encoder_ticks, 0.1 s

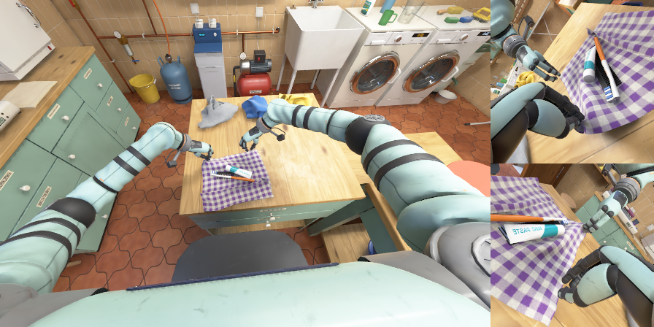R joints 69 33 -80 58 139 -61 -60, 524 -70 857, 0 3 -100, -9 100 3, 8, tips 12 29 105, 17 48 106, 3 51 105. L joints 38 37 -39 89 91 -71 -25, 485 112 867, 10 -1 -99, -19 98 -3, 0, tips 11 -42 101, 19 -43 105, 6 -45 106. Torso joints 310. Base. Head -6 54. Camera 97 -7 1425, 53 -6 -85, -10 -100 1
2829,2422,1141,2711,3626,1353,1363,8,12,29,105,17,48,106,3,51,105,2485,2468,1601,3064,3086,1236,1765,0,11,-42,101,19,-43,105,6,-45,106,310,0,0,2048,1983,2666

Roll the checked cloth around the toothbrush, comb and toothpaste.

2827,2414,1142,2694,3627,1349,1359,40,12,11,105,17,68,105,3,69,105,2485,2468,1601,3064,3087,1236,1765,0,18,-66,85,16,-22,93,4,-32,98,310,0,0,2048,1983,2666
